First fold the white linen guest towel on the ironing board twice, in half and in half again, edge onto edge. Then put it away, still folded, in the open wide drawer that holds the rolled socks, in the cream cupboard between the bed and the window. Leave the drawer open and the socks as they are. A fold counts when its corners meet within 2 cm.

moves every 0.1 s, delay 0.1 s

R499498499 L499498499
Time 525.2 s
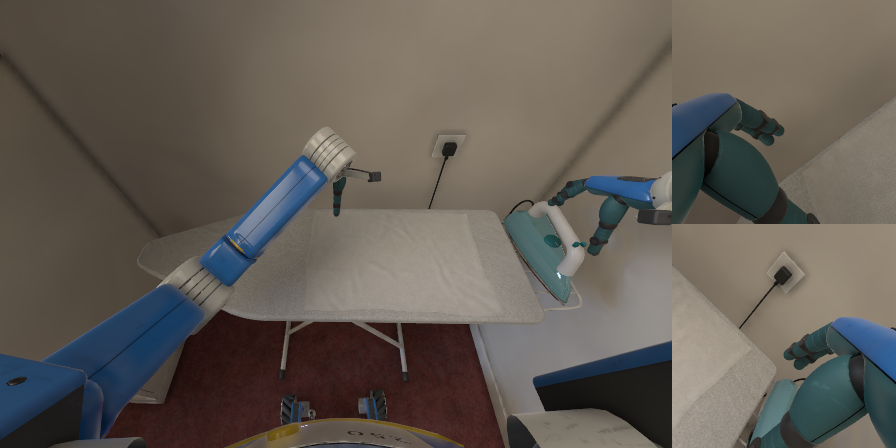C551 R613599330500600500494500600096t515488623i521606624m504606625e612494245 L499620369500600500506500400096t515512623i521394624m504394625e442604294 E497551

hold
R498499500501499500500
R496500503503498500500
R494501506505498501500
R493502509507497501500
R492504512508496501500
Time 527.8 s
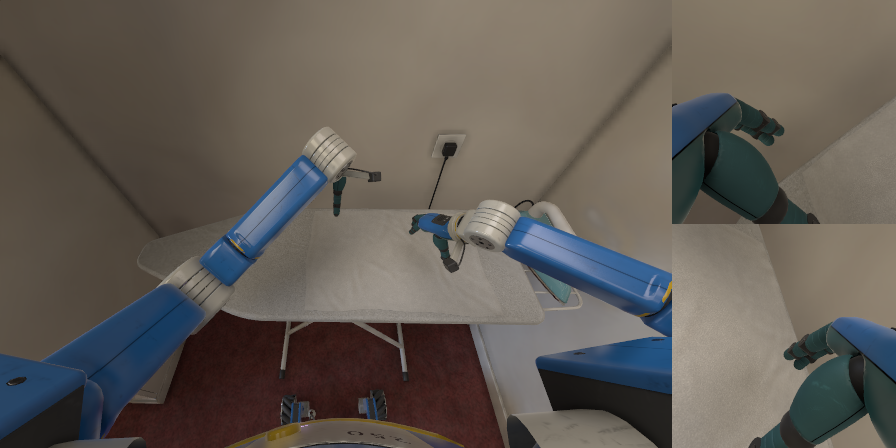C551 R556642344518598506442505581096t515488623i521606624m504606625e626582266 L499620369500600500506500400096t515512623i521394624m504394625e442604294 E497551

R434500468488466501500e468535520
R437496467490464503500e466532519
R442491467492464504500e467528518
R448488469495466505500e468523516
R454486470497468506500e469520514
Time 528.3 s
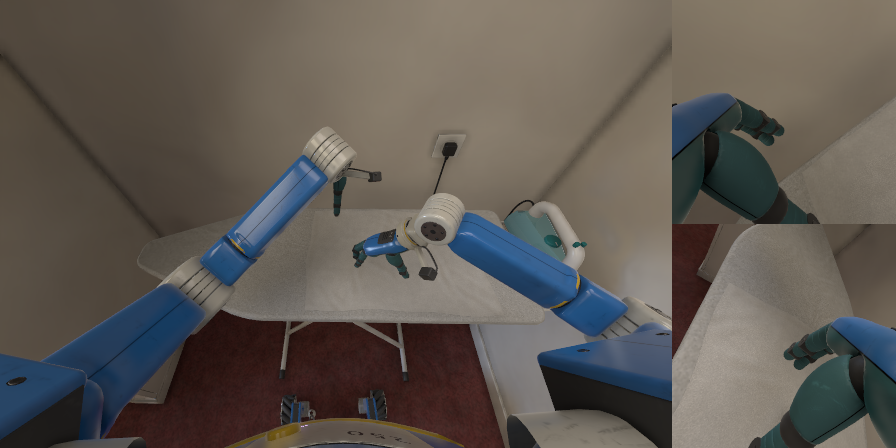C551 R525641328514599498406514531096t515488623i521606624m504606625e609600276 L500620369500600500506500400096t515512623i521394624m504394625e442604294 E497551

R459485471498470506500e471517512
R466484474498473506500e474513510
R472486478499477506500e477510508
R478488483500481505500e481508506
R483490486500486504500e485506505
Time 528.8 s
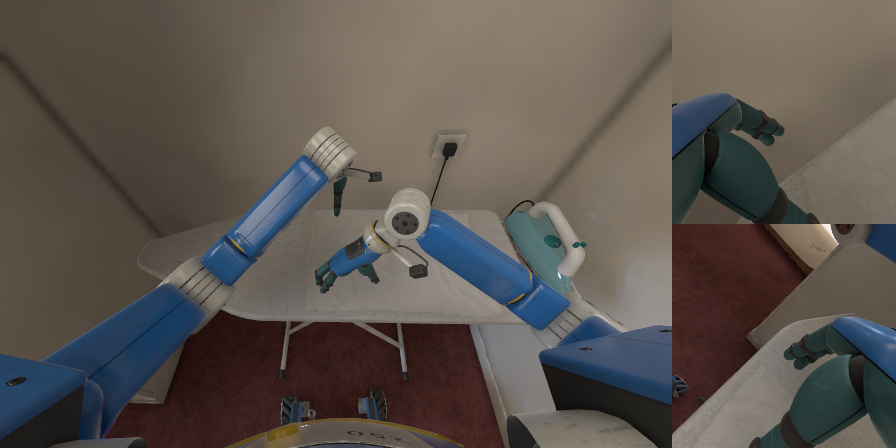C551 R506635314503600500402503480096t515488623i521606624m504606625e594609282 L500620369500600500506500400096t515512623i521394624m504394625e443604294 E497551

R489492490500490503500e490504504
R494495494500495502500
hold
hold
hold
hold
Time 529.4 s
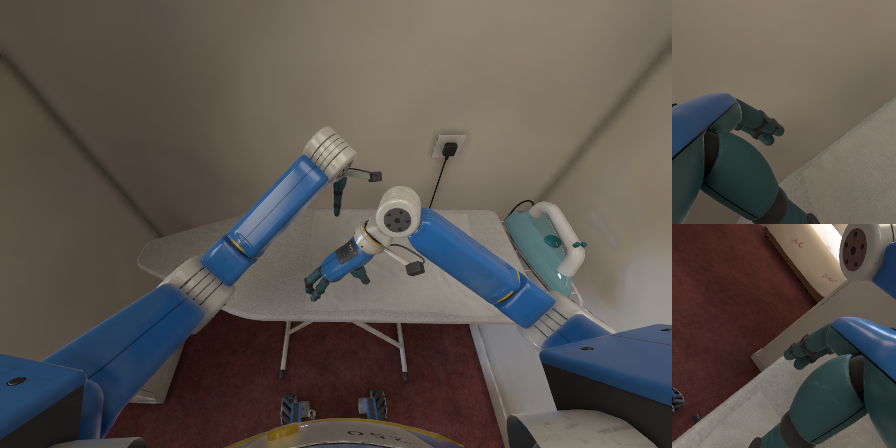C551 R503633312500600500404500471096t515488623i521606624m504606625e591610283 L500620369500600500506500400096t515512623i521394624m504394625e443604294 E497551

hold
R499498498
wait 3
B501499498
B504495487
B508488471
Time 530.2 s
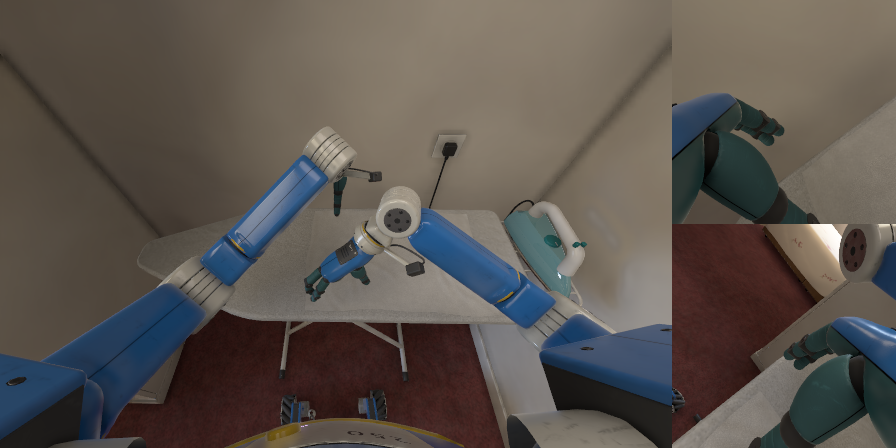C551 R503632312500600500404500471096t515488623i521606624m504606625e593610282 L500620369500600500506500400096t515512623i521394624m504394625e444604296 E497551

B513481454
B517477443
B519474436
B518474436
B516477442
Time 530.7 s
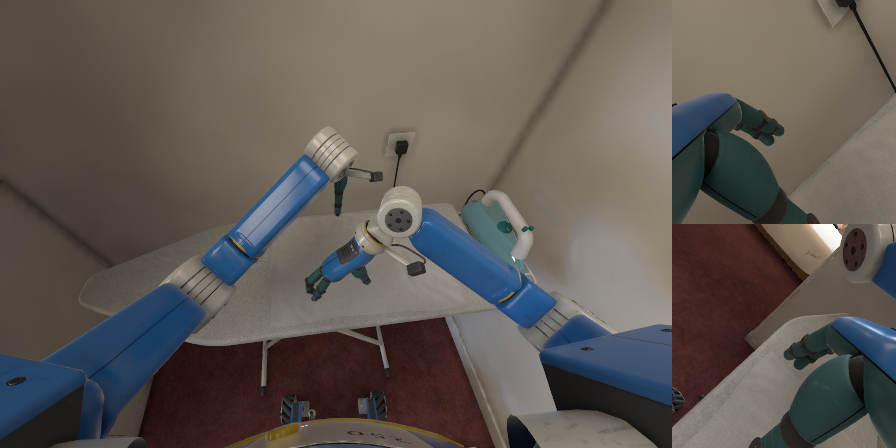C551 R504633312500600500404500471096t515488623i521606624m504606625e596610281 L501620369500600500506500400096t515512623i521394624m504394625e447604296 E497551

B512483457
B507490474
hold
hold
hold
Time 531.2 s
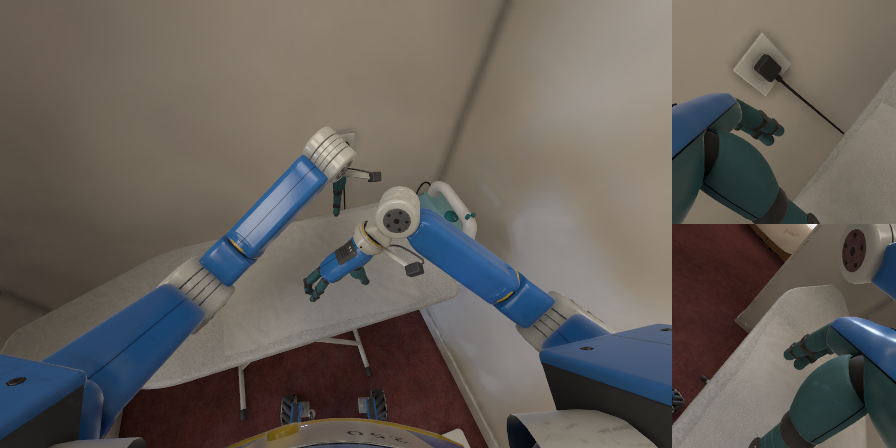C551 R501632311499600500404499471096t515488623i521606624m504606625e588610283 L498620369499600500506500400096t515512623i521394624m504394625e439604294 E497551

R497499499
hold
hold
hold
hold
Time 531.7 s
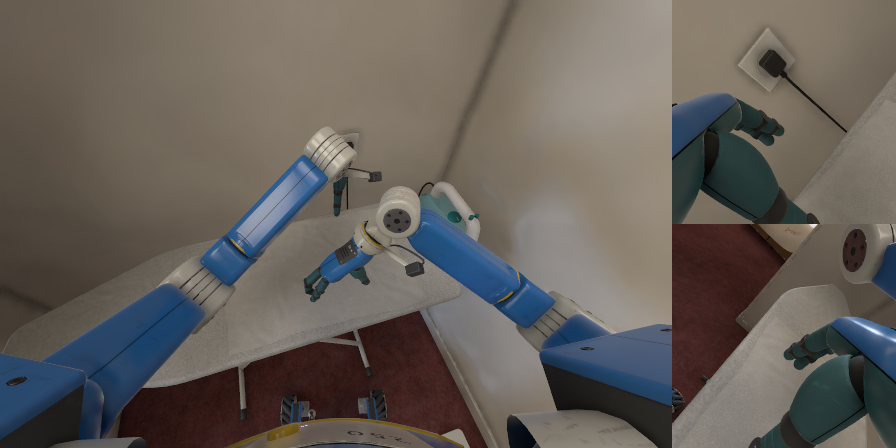C551 R503632312500600500404500471096t515488623i521606624m504606625e592610282 L500620369500600500506500400096t515512623i521394624m504394625e443604294 E497551

hold
hold
hold
R499503499e500504501 L499503499e500504500
R500511499e500512501 L500511499e500512500
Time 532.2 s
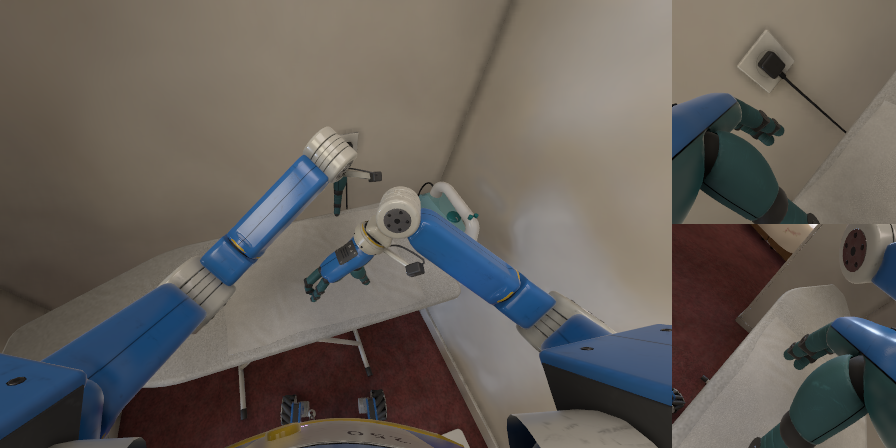C551 R503632312500600500404500471096t515488623i521606624m504606625e591610283 L500620369500600500506500400096t515512623i521394624m504394625e443604294 E497551

R500520499e500520500 L500520499e500520500
R500524499e499524499 L499524499e500523500
R499523499e499523500 L499523499e500523500
R499518499e499521502 L499518499e501521501
R499509499e499513503 L499509499e501513502
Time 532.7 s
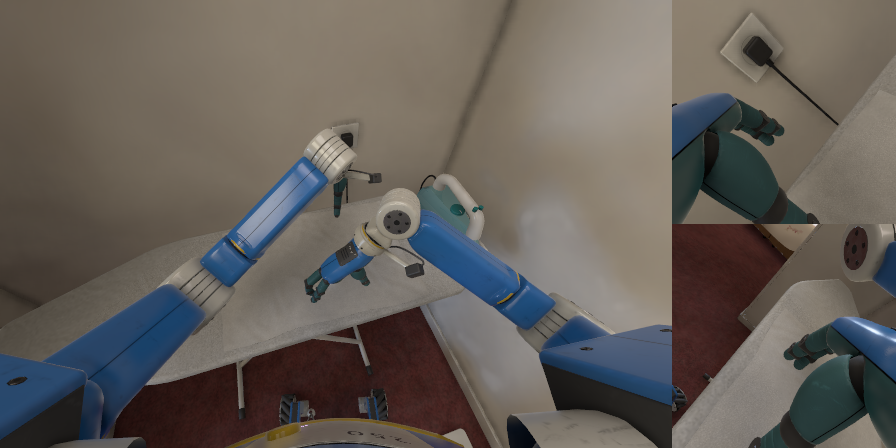C551 R503633311500600500404500471096t515488623i521606624m504606625e591611282 L500621369500600500506500400096t515512623i521394624m504394625e443605294 E497551

hold
hold
hold
hold
hold
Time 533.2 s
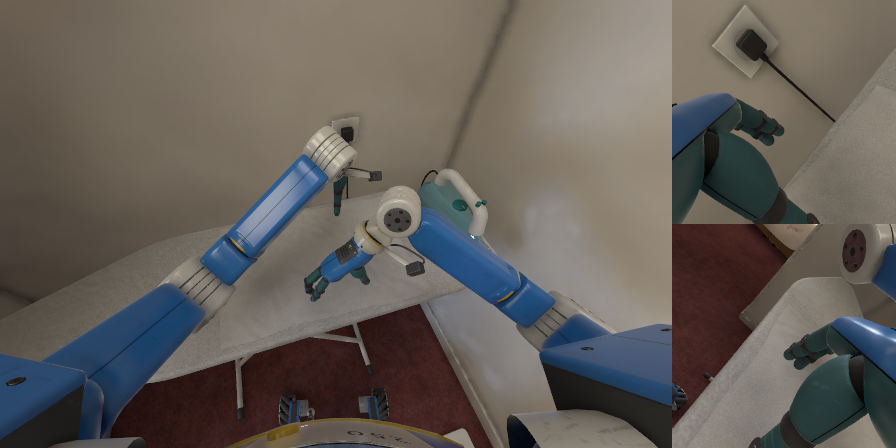C551 R503632312500600500404500471096t515488623i521606624m504606625e591610283 L500619369500600500506500400096t515512623i521394624m504394625e443604294 E497551

R499500499t500508501i500493501m500492500 L498501500500503500500t500492501i500507501m500508500
Rt500512501i500488501m500488500 L496502500500507500500t500489501i500512501m500512500e488497502
R498501499t500513501i500486501m500488500 L493503501500511500500t500487501i500514501m500512500e483497501
Rt500512500i500489500m500488500 L492504501500514500500t500488500i500511500m500512500e482499499
R497501498t500512500i500489500m500488500 L491506502500516499500t500488500i500511500m500512500
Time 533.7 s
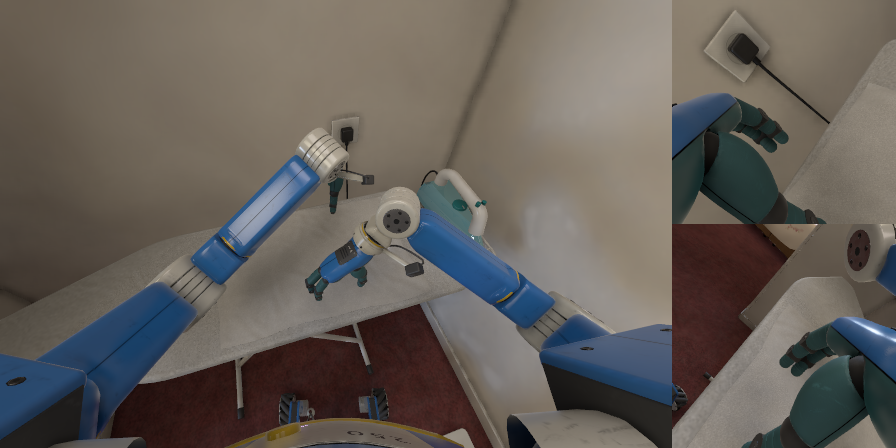C551 R502633312500600500404500471078t515501624i521592626m504594625e591610283 L498621370499600500495500400077t515500624i521408626m504406625e439603295 E497551

R498501498t500512500i500489500m500488500 L490507503500518499500t500488500i500511500m500512500
R498501498t500511500i500489500m500488500 L490507504500519500500t500489500i500511500m500512500
R498501499i500497500m500498500 L489507503500519500500i500503500m500502500
R497501498t500502500i500496500m500496500 L489507503500519500500t500498500i500504500m500504500
R498501498t500501500i500497500 L490507503500519499500m500501500
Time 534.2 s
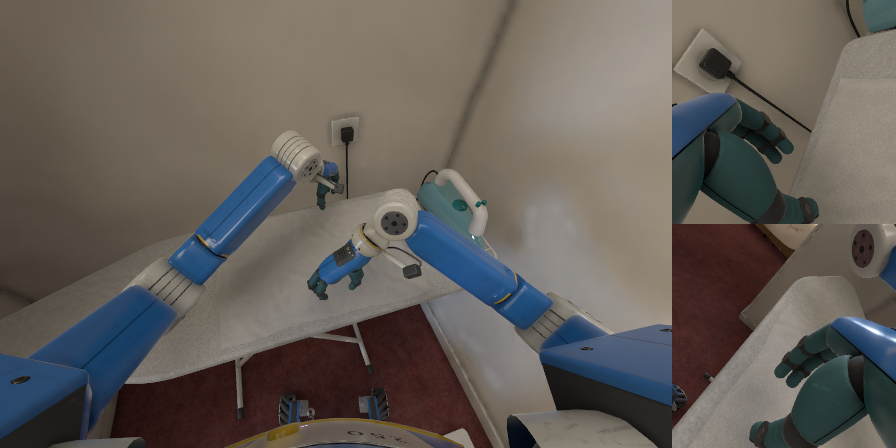C551 R501634311500600500404500471048t515516624i521579626m504580625e591611282 L493626372499600500460499408048t515484624i521421626m504420625e429603293 E497551

R498501498t501512498i500489498m500493499 L490507503500519499500t500489499i500510499m500506499
R498501499t500501500i500499500m500498500 L490507503500519499500t500498500i500501500m500502500
R498501499 L490507504500519500500t500492499i500504499m500504499
R498501499 L490507504501519500500t500504500i500496500m500499500
R498502498500501500500t500498500i500502500 L490507503501519500500
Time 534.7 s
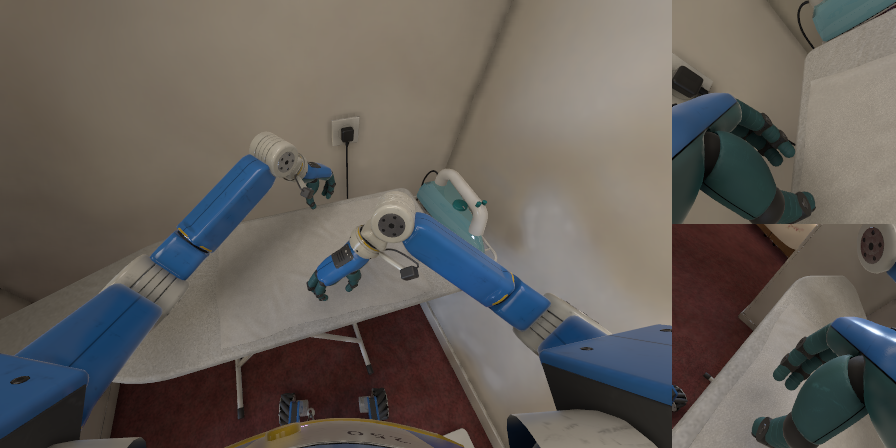C551 R501635311500600500404500471043t515518624i521575626m504576625e590611282 L488630374500600500432500427037t515478624i521427625m504425625e423601293 E497551

R498501498 L490507503500519500500
R498501498 L490507503500519500500
R498501499 L491507503500519500500
R498501499 L491507503500518500500
R499501499 L492505503500517500500
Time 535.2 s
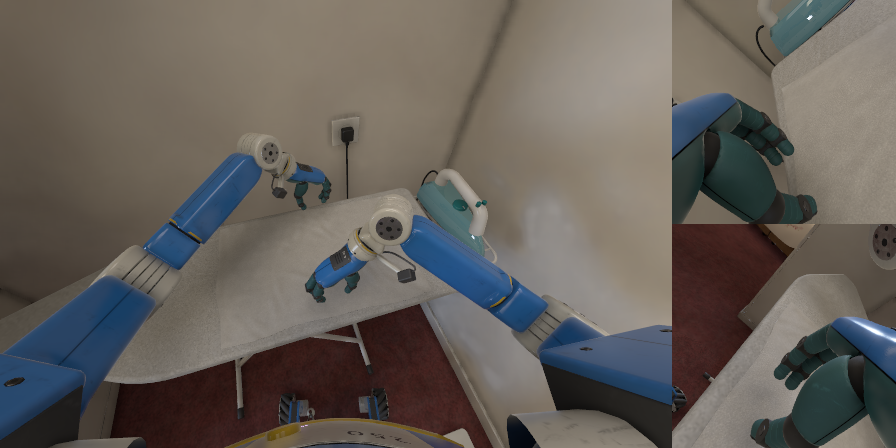C551 R500636311500600500404500472044t515518624i521576625m504576625e590612282 L484634376500600500413500450043t515482624i521424625m504424625e422598295 E497551

R499500499 L493505502500515500500
R499500498 L494504501500512500500
L495502500500509500500
L496501500500506500500
R500499499 L498500500500503500500
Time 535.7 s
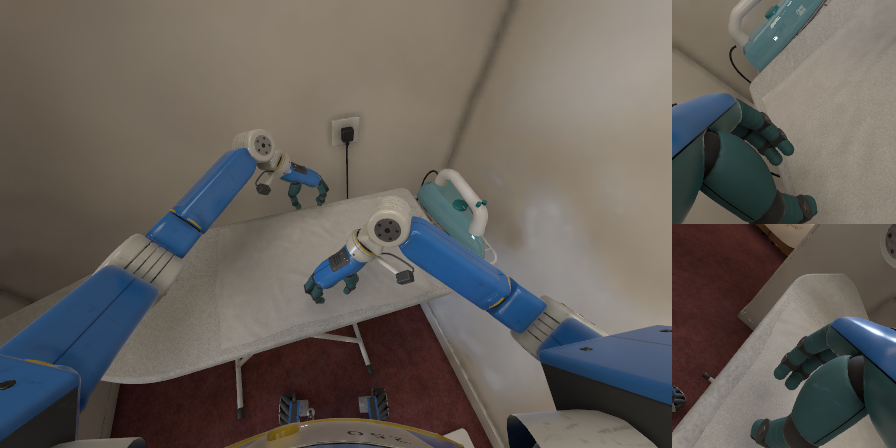C551 R499637310500600500404500472044t515518624i521576625m504576625e589612282 L481637378500600500404500471043t515482624i521424625m504424625e424594299 E497551

L500499499500501500500
hold
R500499499
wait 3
L499498498
hold
L500498498
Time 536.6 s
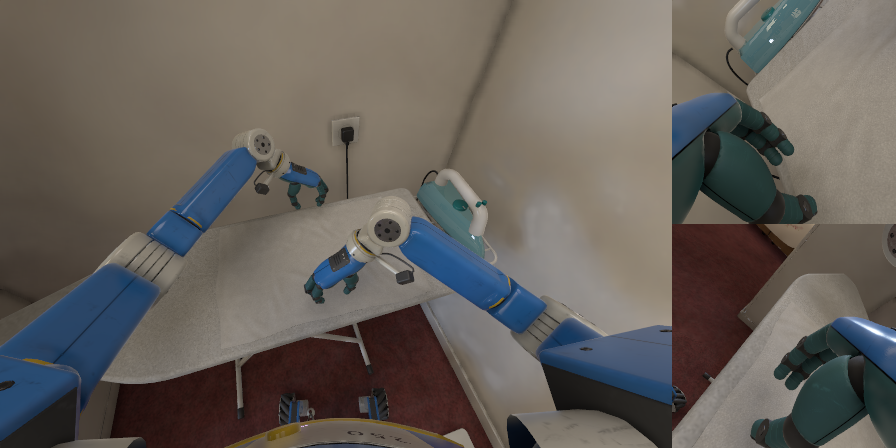C551 R499637311500600500404500472044t515518624i521576625m504576625e589612281 L480637377500600500404500472043t515482624i521424625m504424625e424594299 E497551

L500498499
hold
hold
R500507499 L501506499
R500514498 L501514499
R500520498 L501520499500501500500
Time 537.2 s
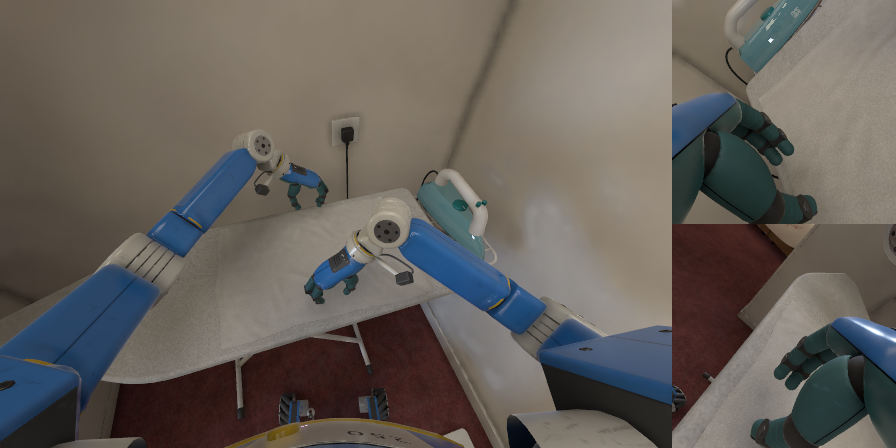C551 R499640311500600500404500472044t515517624i521576625m504576625e590613280 L481640378500600500404500472043t515482624i521424625m504424625e425595299 E497551

R501520498500501500500 L501520499
R501518498 L501518499
R501514498 L500515499
R500510498 L500511499
R500507499 L500507499
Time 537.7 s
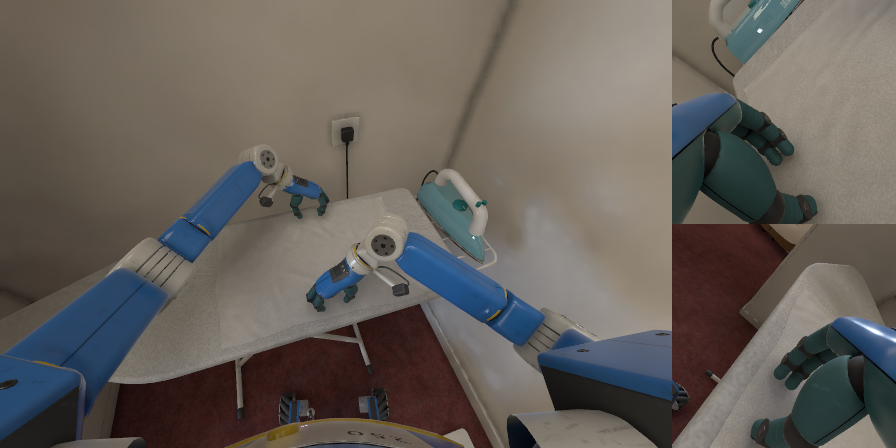C551 R500649310500600500404500473044t515517624i521576625m504576625e590615277 L481649378500600500404500473043t515482624i521424625m504424625e428597298 E497551

R500503499
hold
hold
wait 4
R501498500
hold
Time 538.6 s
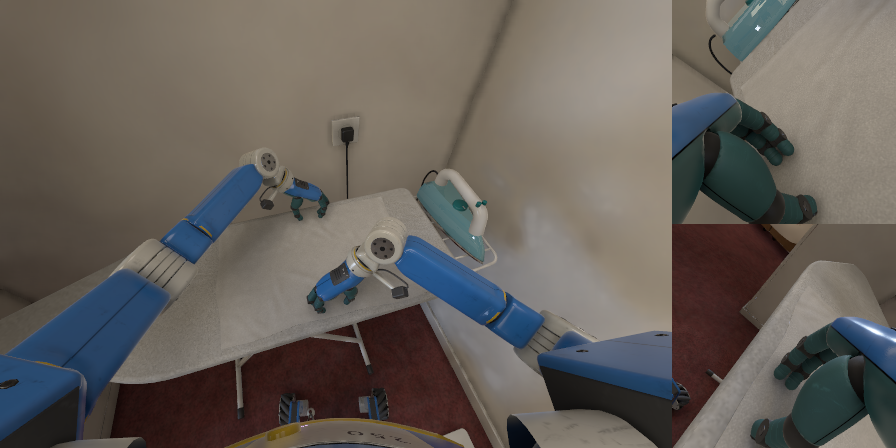C551 R500650310500600500404500473044t515517624i521576625m504576625e590615277 L481650378500600500404500473043t515482624i521424625m504424625e428597298 E497551

R500498499
hold
hold
R500501499 L500501499
R500503499 L500503499
hold
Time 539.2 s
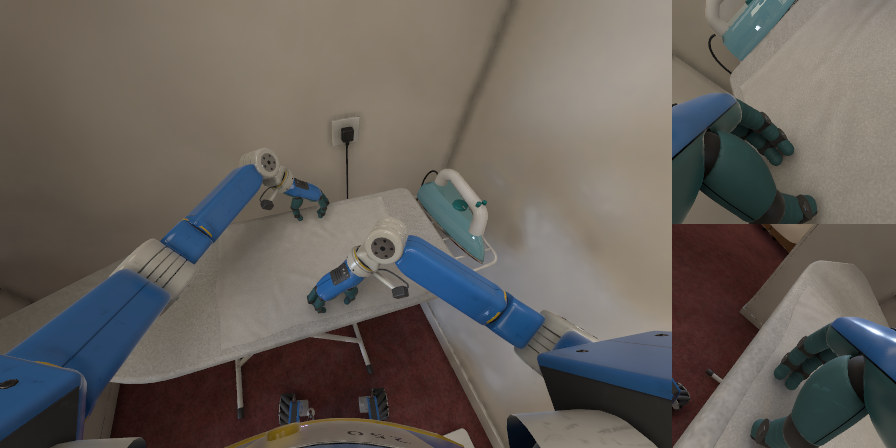C551 R500650310500600500404500473044t515517624i521576625m504576625e590615277 L481650378500600500404500473043t515482624i521424625m504424625e428597298 E497551

hold
Rm500501500
hold
hold
R500501499 L500500499
L500501499
hold
Li500499501
Rm500501500 Lm500500501
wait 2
Rt500505500i500495500m500496500 Lt500495500i500506500m500505500
hold
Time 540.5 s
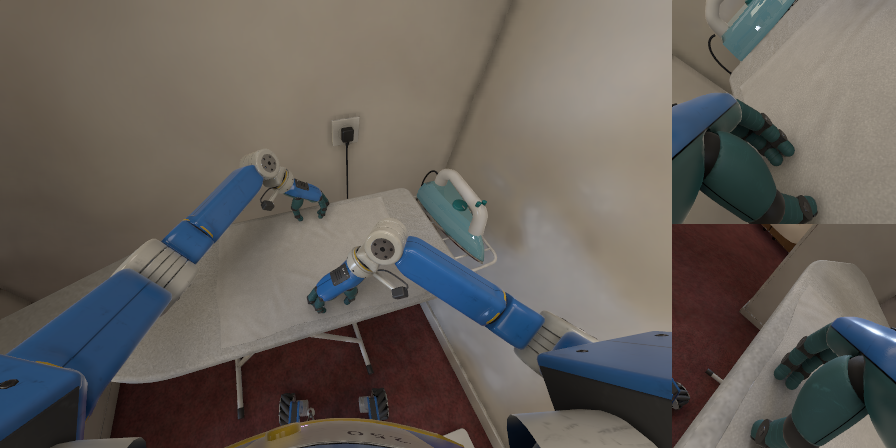C551 R500651310500600500404500473043t515517624i521576625m504576625e590615277 L481650378501600500404501473042t515482624i521425626m504425626e429597298 E497551

Rm500496500 Li500507499m500506499
Rt500505500i500495500m500496500 Lt500496500i500508499m500506500
Ri500495500m500496500 Lt500496500m500505500
Rt500505500i500494500m500496500 Li500505500m500505500
R500502500t500505500i500494500m500496500 Lt500496500i500505500m500505500
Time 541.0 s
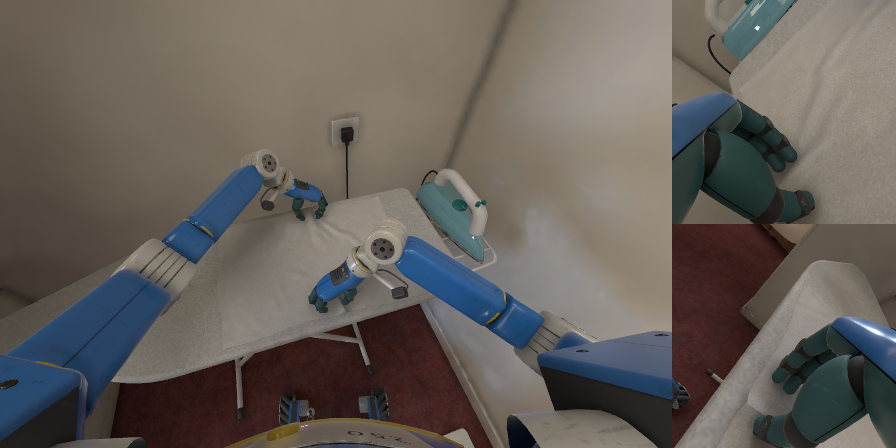C551 R500650310500600500404500473033t515522624i521570626m504569625e590615277 L481651378500600500404500473029t515478624i521434625m504433625e429597299 E497551

Rt500505500i500493500m500496501 Lt500495500i500505500m500505500
Rt500505500i500493499m500496500 Lt500495500i500506500m500505500
Rt500505500i500498499m500495500 Lt500495500i500506500m500505500
Rt500505500i500499499m500494500 Lt500495500i500507500m500505500
Rt500505500m500495500 Lt500495500i500508499m500505500
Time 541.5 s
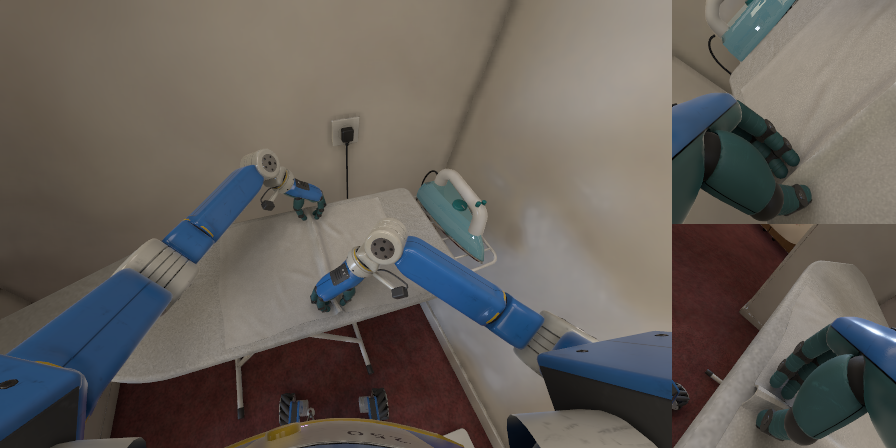C551 R500650310500600500404500473022t515527625i521565625m504563625e590615277 L481650378500600500404501473017t515472625i521438626m504440625e429597299 E497551

Rt500505500m500495500 Lt500495500i500509499m500505500
Rt500506500m500494500 Lt500495500i500508499m500505500
Rt500502500m500495500 Lt500495500i500507499m500505500
Rm500494500 Lt500495500i500508499m500505500
Rt500501499m500494500 Lt500494500m500506500
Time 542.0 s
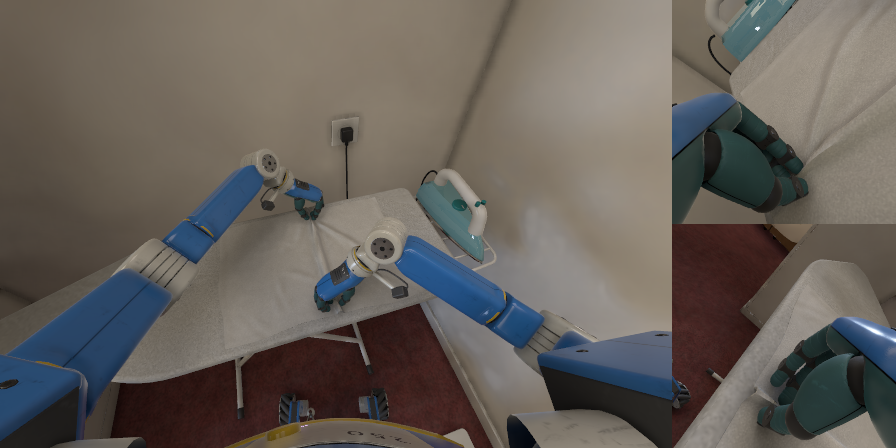C551 R500650311500600500404500473016t515530625i521566625m504554626e590615277 L481650378500600500404500473001t515465625i521448626m504449626e428597299 E497551

Rm500494499 Lt500494500i500505499
Rm500494499 Lt500496499i500503499m500502499
Rt501515496i500493498m500497497 Lt501485495i499510496m500506497
Rt503526492i499486496m500495496 Lt502473489i497517492m501510495
Rt504533487i499482494m501493495 Lt504465484i496522489m501512494
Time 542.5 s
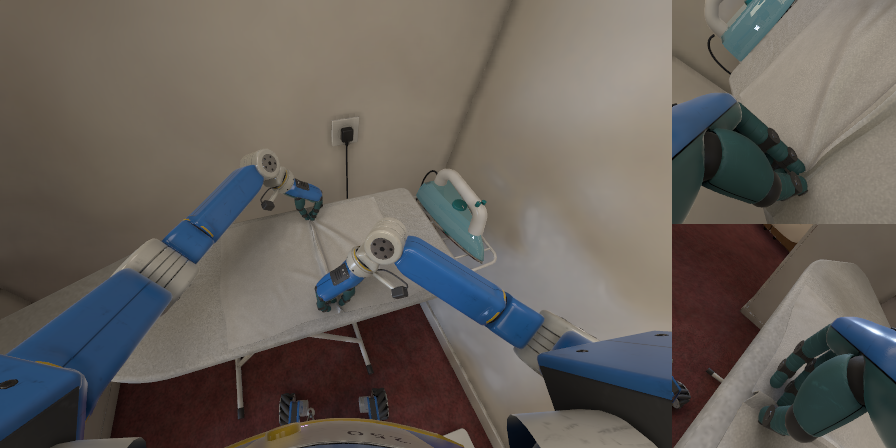C551 R500651311500600500404500473006t515534624i521563624m504548624e590615277 L481650378500600500404500473000t516463625i522450625m504452626e428597299 E497551

Lm501511494
Ri500490496m501491496
Li496522489m500512494
Rt501522489i500489495m499490495 Lt504466484
Ri499489496
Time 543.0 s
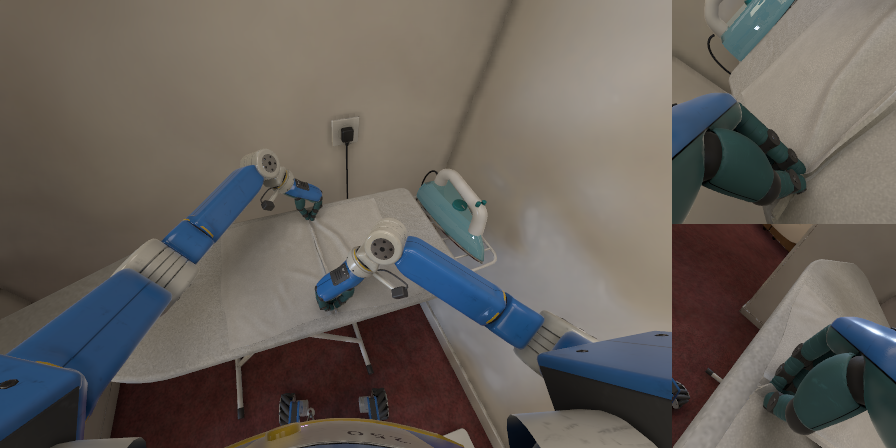C551 R500651311500600500404500473000t517543622i521556623m505548624e590615277 L481650378500600500404500473000t515462625i521451625m504453626e428597298 E497551

Rt501522489m500490495 Lm501511493
Rt502522489i499488495
Rt502523489i500487495m503490496
hold
hold
Rt502524488i500486494m503490495
hold
Ri499486494
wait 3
Rt502524488
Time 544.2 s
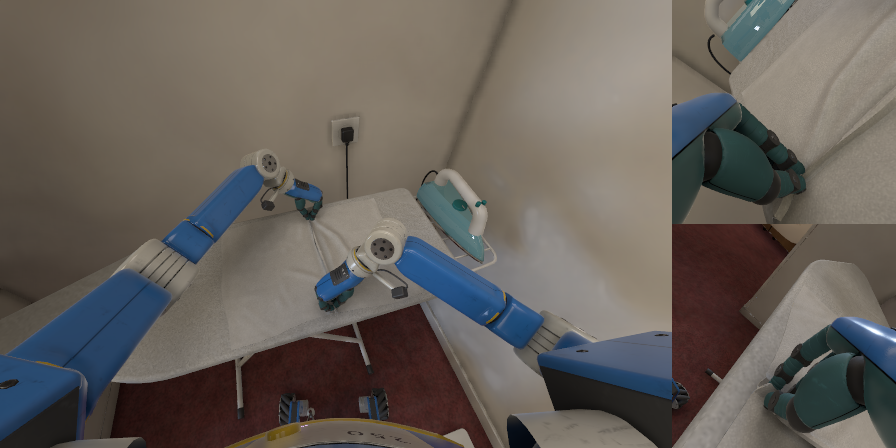C551 R500651311500600500404500473000t517543622i521556624m503546625e590615277 L481650378500600500404500473000t515461625i521451625m504453626e429597298 E497551

hold
R500500499 L498501500
R500497499 L498498500i497523488
R500493499 L499493500
R500485499 L499485500
R500477498t502524488 L499477499
R500469498 L499468499
R500463497e498493512 L500461499
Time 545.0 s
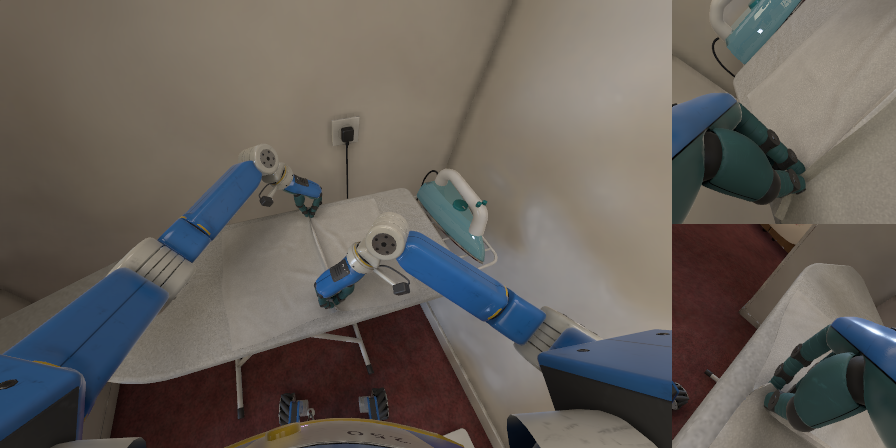C551 R500644310500600500404500473000t517543622i521556624m503546625e590613279 L481645377500600500404500473000t515461625i522451625m504453626e426596298 E497551

R501456497t502524488e497491515 L500454498
R501452495500499500500 L500450496
R503449493 L501447493500499500500
R504449491t502524488i499485494 L502447490
R506450489499499500500 L503448488500499500500
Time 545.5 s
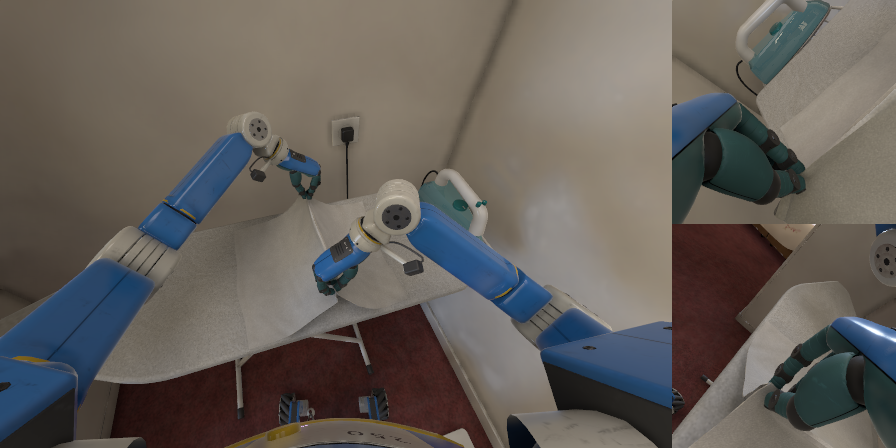C551 R501624309500600501404500472000t517544622i521557624m503546625e590608286 L481624376500600500404500472000t515461625i522451625m504453626e422591300 E497551

R507451488 L503449487
R508454487t502525487e496485517 L505451486
R508457487i497484493 L507454487
R507464488 L508462488
R507470490 L508468490e499485507
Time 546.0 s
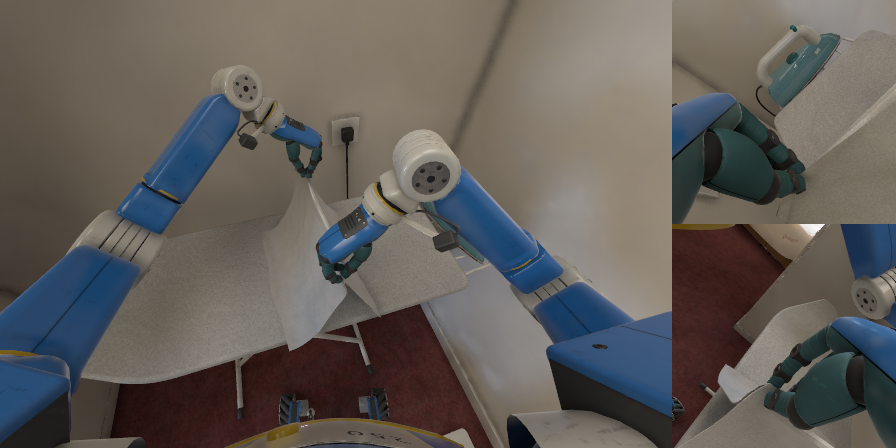C551 R504598303500600500404500471000t516544622i521557624m503546625e589599296 L484599370500600500404500472000t515461625i522451625m504453626e419583303 E497551

R506479492 L506477492e500489505
R505485494 L504482494
R502492496 L502490496
L501495498
hold
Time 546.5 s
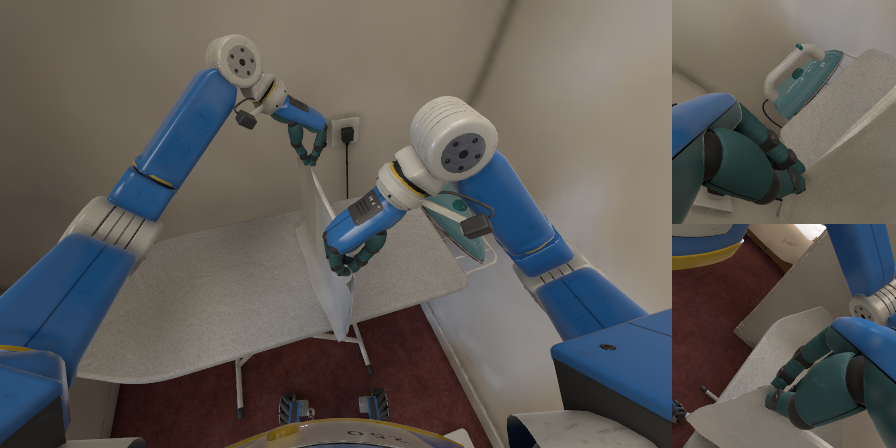C551 R507590300500600500404500471000t516545622i519557624m503546625e589596299 L486591367500600500404500472000t515461625i522451625m504453626e419580305 E497551

R500499499
hold
hold
hold
hold
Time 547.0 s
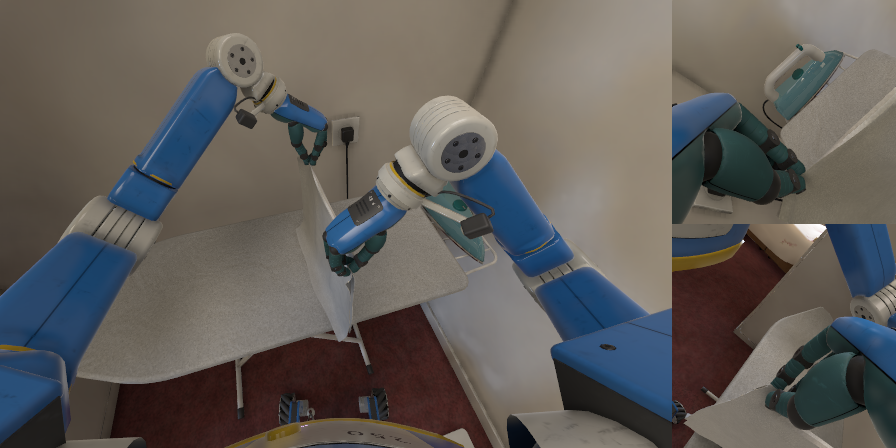C551 R507590300500600500404500471000t516545622i519557624m503546625e589596299 L487590367500600500404500472000t515461625i522451625m504453626e419580305 E497551

hold
hold
hold
hold
hold
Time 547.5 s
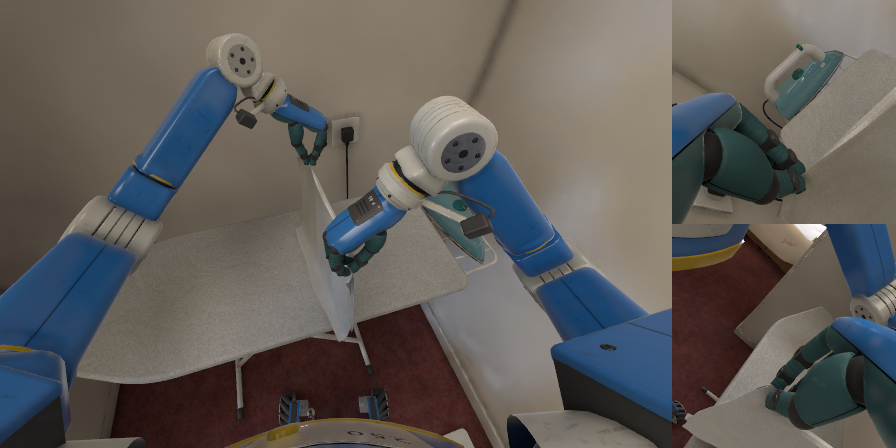C551 R507590300500600500404500471000t516545622i519557624m503546625e589596299 L487590367500600500404500472000t515461625i522451625m504453626e419580305 E497551

hold
hold
R495505497 L495505498
R489512495 L489512496
R480517493 L480517493
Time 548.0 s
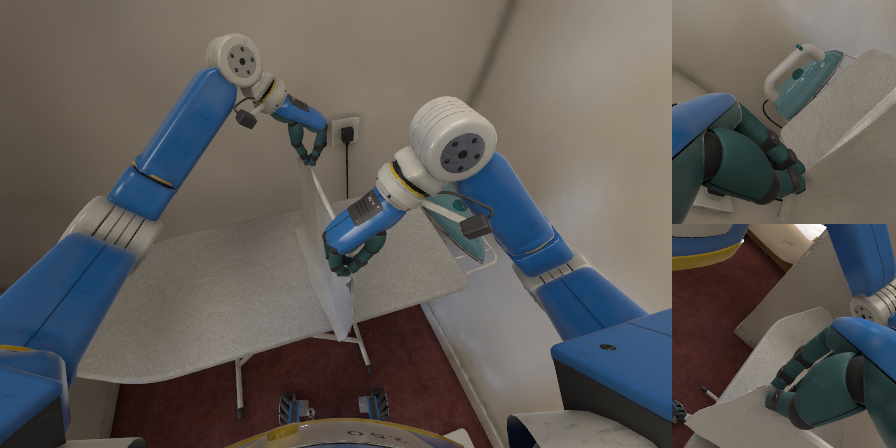C551 R506591300500600500404500471000t516545622i519557624m503546625e588596299 L486591367500600500404500472000t515461625i522451625m504453626e419580305 E497551

R472517491 L472517491
R464514488 L463515489
R458511486e466507508 L458511487
R455509485501500500500e462506509 L455509486
R455509485e462504508 L455509486
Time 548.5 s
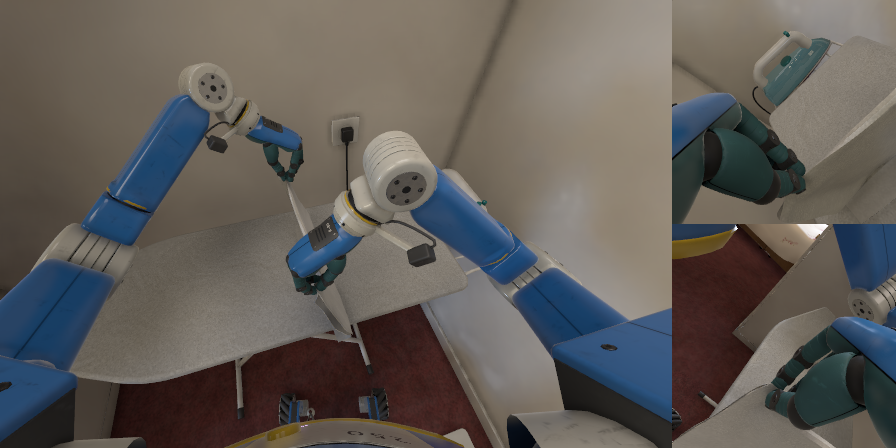C551 R490600295500600499404500471000t516545622i519557624m503546625e574601301 L469600362500600500404500471000t515461625i522451625m504453626e405587294 E497551

R457512486e466504504 L457512486
R459517487e469507500 L460517487
R463523487 L463524488
R466528488 L467528489
R468531489 L469531490
